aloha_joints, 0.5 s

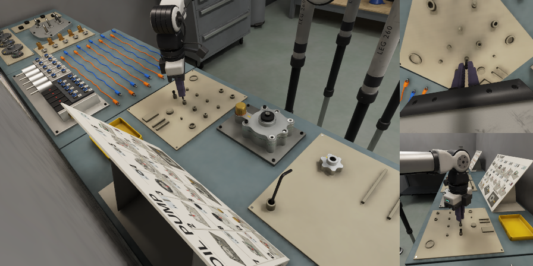R joints 70 93 -92 113 -88 87 -108, 684 -108 51, 0 0 -100, 49 87 0, 9. Torso joints 579. Base. Camera 923 521 527, -28 -65 -71, -85 51 -13
[1.222, 1.628, -1.605, 1.968, -1.531, 1.517, -1.889, 0.08, 0.579, 0.000, 0.000, 0.000]

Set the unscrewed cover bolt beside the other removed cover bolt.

[1.220, 1.618, -1.612, 1.972, -1.543, 1.515, -1.875, 0.05, 0.579, 0.000, 0.000, 0.000]
